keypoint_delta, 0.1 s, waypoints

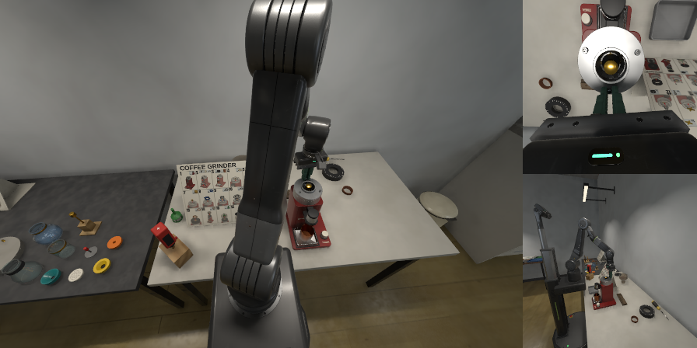R 181 561 517, 0 100 0, -98 0 -22, 8. Base. Camera 817, 0 73 69, 100 0 0

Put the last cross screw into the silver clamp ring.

R500499501509501501489501497 B501501499
